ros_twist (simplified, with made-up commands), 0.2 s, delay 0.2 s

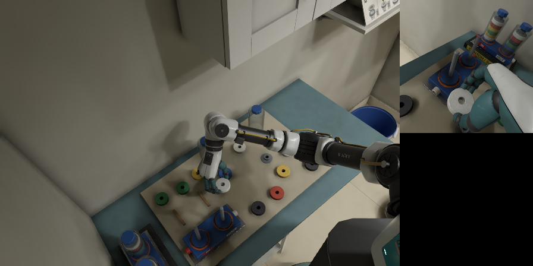R 436 -331 994, -26 16 -95, 53 85 -1, 43, tips 15 15 124, 23 72 126, 6 72 125, -10 41 57, -22 40 52. Base. Camera 372 165 1965, 12 -59 -80, -99 -5 -12

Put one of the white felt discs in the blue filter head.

twist: {linear: {x: 0.114, y: 0.198, z: 0.083}, angular: {x: -0.01, y: -0.04, z: -0.59}}
gripper: {position: 0.028}
thumb: {thumb_x: 0.000, thumb_y: 0.000, thumb_z: 0.000}
index: {index_x: 0.000, index_y: 0.000, index_z: 0.000}
middle: {middle_x: 0.000, middle_y: 0.000, middle_z: 0.000}
ring: {ring_x: 0.000, ring_y: 0.000, ring_z: 0.000}
little: {little_x: 0.000, little_y: 0.000, little_z: 0.000}
cmd_vel: {linear: {x: 0.000, y: 0.000}, angular: {z: 0.00}}
